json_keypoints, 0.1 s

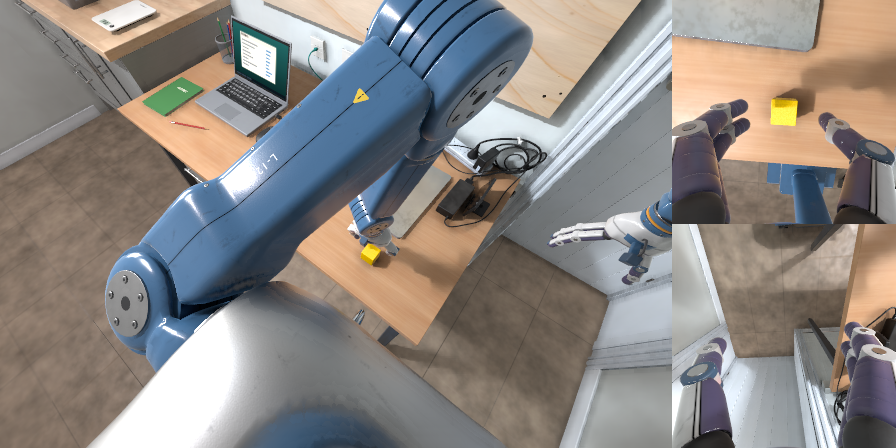R 658 -225 202, 0 0 -100, 0 100 0, 126, tips 0 -75 146, 12 74 147, -12 74 147. L 447 182 96, 25 3 -97, 4 -100 -2, 77, tips 0 48 145, 12 -47 147, -12 -47 146. Camera 130 42 767, 38 33 -86, 63 -77 -1
{"right": {"points": [658.7, -225.4, 321.9, 658.2, -298.5, 201.9, 658.2, -152.4, 202.0], "thumb": [0.0, -74.9, 145.6], "index": [11.5, 73.6, 146.7], "middle": [-11.5, 73.6, 146.7]}, "left": {"points": [417.1, 178.8, 212.1, 449.1, 133.3, 95.1, 445.7, 230.5, 96.8], "thumb": [0.0, 47.6, 145.3], "index": [11.5, -47.0, 146.6], "middle": [-11.5, -46.5, 146.4]}}

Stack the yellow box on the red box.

{"right": {"points": [659.5, -225.0, 321.6, 659.0, -298.1, 201.6, 659.0, -152.0, 201.6]}, "left": {"points": [419.7, 180.0, 200.7, 447.4, 132.5, 83.5, 444.8, 229.9, 83.9], "thumb": [0.0, 47.9, 145.3], "index": [11.5, -47.4, 146.4], "middle": [-11.5, -46.6, 146.3]}}
